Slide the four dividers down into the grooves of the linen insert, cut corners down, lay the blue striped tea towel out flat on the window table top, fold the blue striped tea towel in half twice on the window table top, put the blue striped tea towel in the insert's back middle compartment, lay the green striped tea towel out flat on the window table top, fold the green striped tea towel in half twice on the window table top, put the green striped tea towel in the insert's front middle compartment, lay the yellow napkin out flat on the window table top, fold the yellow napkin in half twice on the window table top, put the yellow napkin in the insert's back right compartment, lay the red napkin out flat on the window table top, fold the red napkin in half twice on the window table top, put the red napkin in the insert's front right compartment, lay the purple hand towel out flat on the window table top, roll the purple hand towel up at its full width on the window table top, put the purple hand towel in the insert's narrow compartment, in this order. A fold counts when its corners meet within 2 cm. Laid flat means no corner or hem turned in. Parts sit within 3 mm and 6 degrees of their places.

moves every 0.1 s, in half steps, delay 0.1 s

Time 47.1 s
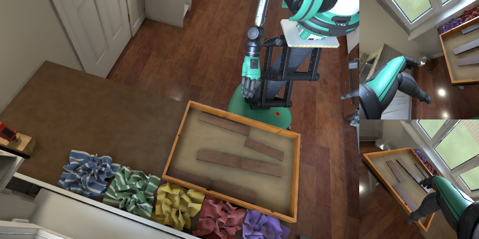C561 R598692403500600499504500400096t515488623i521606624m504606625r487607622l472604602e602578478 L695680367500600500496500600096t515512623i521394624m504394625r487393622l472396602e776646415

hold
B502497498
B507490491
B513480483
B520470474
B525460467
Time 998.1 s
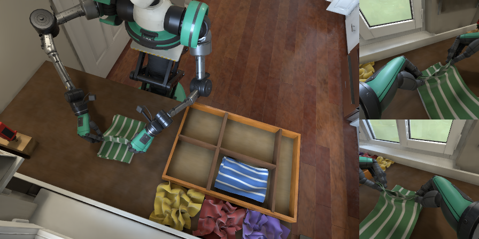C561 R433740354556581483481493402000t514542625i521553627m503549625r488547622l473549609e376667455 L466739347450584518542506590000t515465626i521451625m505451626r487453622l472451610e551727423

R495522482520500495500e516528480 L495522482519500493500
R497524481521500493500 L493526481521498493500t502479493
R497524481521500493500 L493526481519498493500t501480494
R496522484519500493500 L497522482516500494500
R497516489514500496500 L498514485514500496500
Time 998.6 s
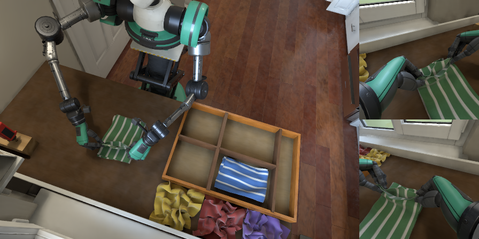C561 R432746349561580498481511402000t514543625i521554627m503549625r488547622l473549609e381672449 L464746342455583532542488590000t515465626i522452625m505452626r487453622l472451610e545723416

R498512493509502496500 L498510491509500496500
R499506496 L499504496505500497500
hold
R500500500500500500500 L500500500
hold
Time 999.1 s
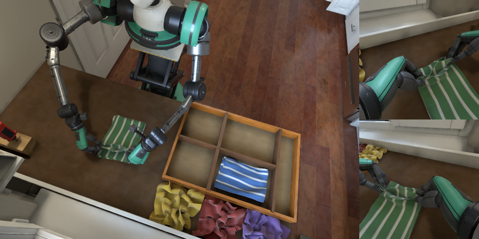C561 R431749348563578503481520404000t514543625i521554627m503549625r488547622l473549609e384676446 L464748340457581539542480589000t515465626i522452625m505452626r487453622l472451610e542720413

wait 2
R498500499502500501500 L498502499
R495504496 L499506496502500499500
R494508492504500499500 L498510493504500499500
R493510490505500497500 L498512491504498499500
R494508490 L498510491
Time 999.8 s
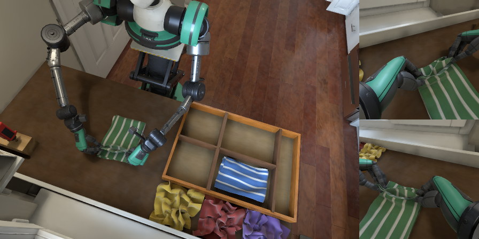C561 R430750346564577506481522404000t514543625i521554627m503549625r488547622l473549609e386678445 L464750339457581541541477588000t515465626i522452625m505452626r487453622l472451610e540719412

R495506495502500499500 L500506494502500499500
R499502498
hold
L500500500
hold
Rt504530486m502492496 Li498508496m500505497l500499500
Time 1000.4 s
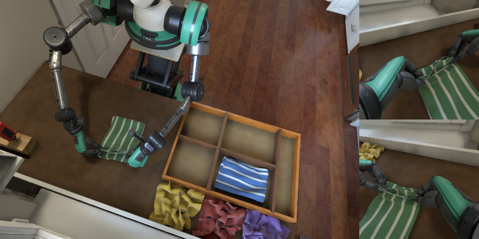C561 R430751346564577506482523405000t514543625i521554627m503549625r488547622l473549609e387680444 L464751338458581542541476588000t515465626i522452625m505452626r487453622l472451610e539718411

Rt503519492i499487495m501499498r499506500l498506501 Lt501488495i499501499m499499498r499494500l499495500
Rt501497498i501504499m501511500r499515501l498516501 Lt500502498i500488501m499491498r499485501l499485501
Rt501482500i500514500m501516500r499523500l500522500 Lt500513499i500483501m500480500r500478500l500478500
Rt501478500i500516499m501519500r500517500 Lt500517500i499481500r500482500l501484500
Ri500514499r501510499 Lt500511500m500487500r501490499l501493499
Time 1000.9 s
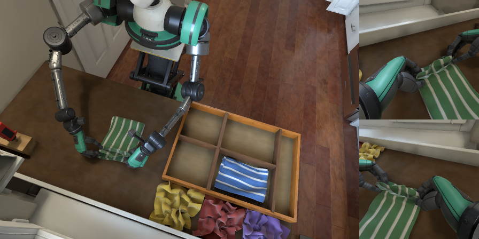C561 R430751346564577506481523405014t515533624i521563626m504563625r487565622l472567610e387680444 L464751338458581542541476588018t515470624i522437626m504437625r487435622l471433610e539718411

Rt500493500i500506499m500506500r501505500l500505499 Li499495499m500495500r501495500l501495499
Rr500504500 Lr501496500
Rr500503500
Rt500501500
R500500500l500501500
hold
Lr499499500
hold
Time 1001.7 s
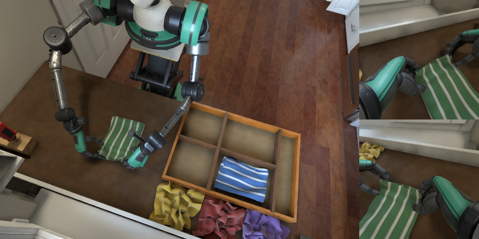C561 R430751346564577506481523405034t515522625i521572625m504572625r488572621l473575609e387679444 L464751338458581541541476588034t515478624i521429625m504429626r488428621l472426609e539718411

L502498501
R496494499r499501500l500499500 L505494497
R494488498 L509488492
R488478497498500501500 L513478489498500501500r500501500
R487474496r500499500 L516472488
R484468498495500503500 L516470486495500503500
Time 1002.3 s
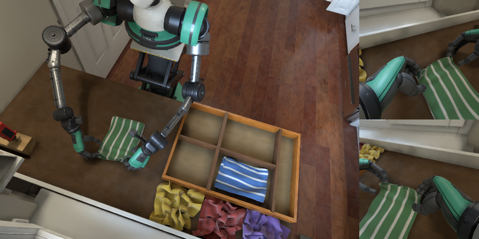C561 R428748345563577506481522404034t515522625i521572625m504572625r487573621l473574609e386679445 L466748336457581541541477588034t515478624i521429625m504429626r487428621l472426609e540718410

R484468498493500502500 L513468485493500502500
R484468499493500502500 L512468489493500502500
R484468498493500502500e487480509 L512468489493500502500
R484468498493500502500e489480509 L512470489493500502500
R485470496493500502500e489486509 L512472489493500502500
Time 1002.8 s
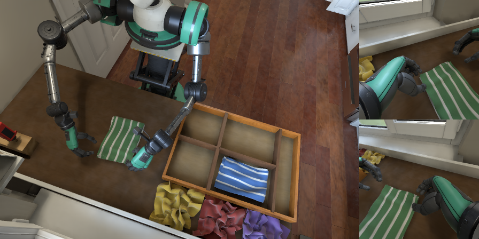C561 R423740344562579501481517403034t515522625i521572625m504572625r487572621l473574609e383674447 L469740333456582536541483589034t515478624i521429625m504429626r487428621l472426609e542716409

R487476496493500502500e491490508 L509474492493500502500
R490486499 L505484497
L502490499
R499498502
hold
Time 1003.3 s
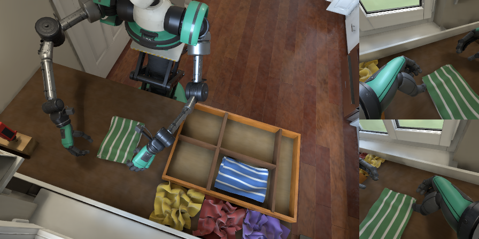C561 R421736344561579498480513403034t515522625i521572625m504572625r487572621l473574609e381672449 L471736331455583533542487590034t515478624i521429625m504429626r487428621l472426609e544716408

hold
B499500500
B492500500
B478500500
B462499500
L504490509498500501500 B450499500
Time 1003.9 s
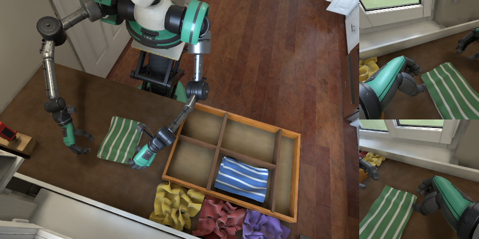C561 R422737348561579499481514403034t515522625i521572625m504572625r487572621l473574609e382672452 L472737336455583534542486590034t515478624i521429625m504429626r487428621l472426609e545716412

B443499500
B441499500
L500502500 B444499500
B452500500
B465500499
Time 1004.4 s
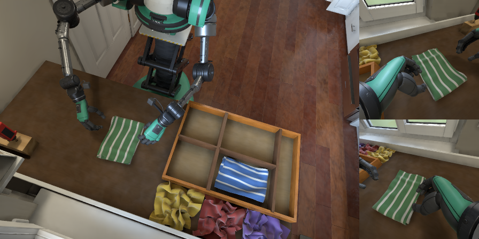C561 R431736377561579498480513403034t515522625i521572625m504572625r487572621l473574609e391672479 L481735364454583533542487590034t515478624i521429625m504429626r487428621l472426609e553716439

B480500500
hold
hold
hold
hold
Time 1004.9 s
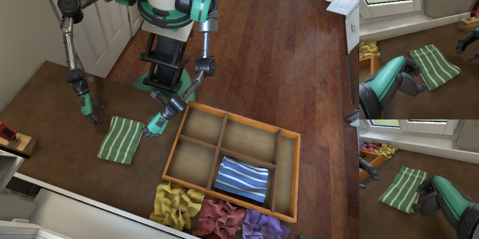C561 R433737383561579498480513403034t515522625i521572625m504572625r487572621l473574609e394672488 L483736370455583533542487590034t515478624i521429625m504429626r487428621l472426609e556716448

hold
hold
hold
hold
hold
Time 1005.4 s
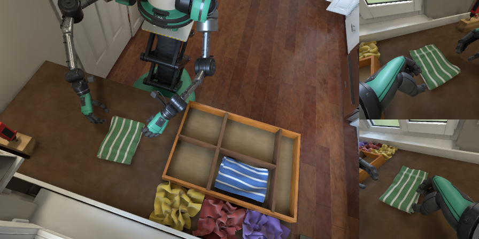C561 R434736383561579498480513403034t515522625i521572625m504572625r487572621l473574609e394672488 L483736371455583533542487590034t515478624i521429625m504429626r487428621l472426609e556716448

hold
R496496507497500503500 L492500500497500497500t500504500i500496500m500496500r500496500l500496500
R492494514495498509500 L482500497494498492500t500509500i500490500m500490500r500491500l500493500
R490492522492498512500 L471502494491498487500t500514500i500486500m500486500r500487500l500486500
R487492530489496516500 L462502493488498484500t500517500i500484500m500484500r500485500l501488500
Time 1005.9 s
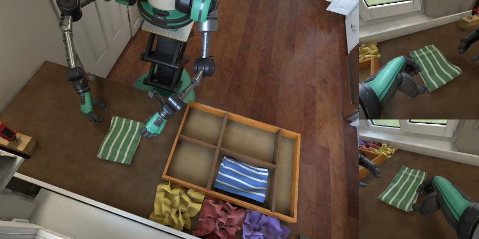C561 R432736385558582497481510402034t515522625i521572625m504572625r487572621l473574609e393671490 L481736370457585530541488591047t515484624i521422625m504422626r487422621l472420609e555715447

R483490537488496520500 L453504491485498481500t500518500i500484500m500483500r500483500l501488498
R480488542487496523500 L445502489483496479500t500515501i500487501m500483500r500486500l500488495
R479488544487494523500 L441504489484496477500t500514499i500486499m500485500r500488500e462474481
R481490545487494523500 L443506490482496476500m500491499e464468479
R482490543487494523500e477484545 L445508489482496476500r500494500l499493497e459468484
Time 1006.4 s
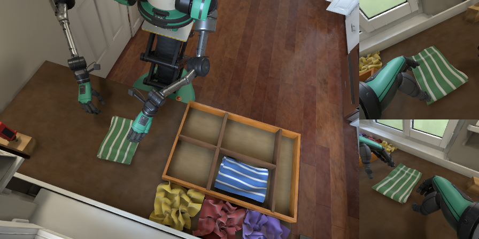C561 R427734395542590489484495401034t515522625i521572625m504572625r487572621l473574609e386662498 L468738367474595518537493593096t515509624i521397625m504395626r487398622l473402606e546711444

R482486543485494523500 L444504490481496478500r500496500l499494497
R479490544487494523500 L444506492481496478500t500501500
R479490544487494523500 L444506492481496478500l500498499
R480490542485496523500 L448516492485496481500
R480490540485496523500 L455526491488498484500e443462503
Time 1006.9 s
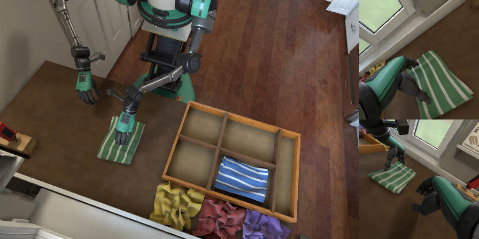C561 R421731405523595479491480402034t515522625i521572625m504572625r487572621l473574609e380660511 L455740364493600502533501594096t515512623i521396625m504393625r487393622l472396602e533702441

R480492540487494523500 L467540493493498490500e456468502
R482492541487494523500 L479546494e468476503
R485494537488496520500 L488548497498500499500e476484504
R487492530489496516500 L490538497e480484505
R490498522494498513500 L494526498e482488503
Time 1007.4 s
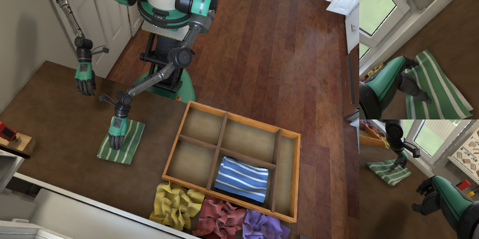C561 R416729415505594468500468405034t515522625i521572625m504572625r487572621l473574609e376664525 L448751362500600497532503595096t515512623i521396625m504393625r487393622l472396602e522695442

R494498515495498509500 L494518500e487494502
R498498508 Le494496500
L500502500
hold
R500500500
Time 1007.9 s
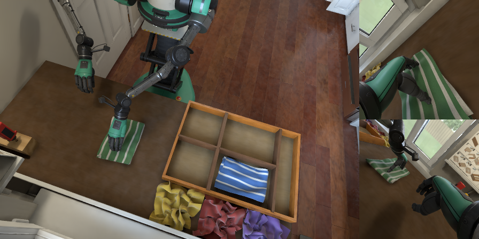C561 R414728417501594465503465406034t515522625i521572625m504572625r487572621l473574609e376665530 L447754362499600497532503595096t515512623i521396625m504393625r487393622l472396602e519693443

hold
L500500500
L500502500
L500504500
L500504500
L500506500
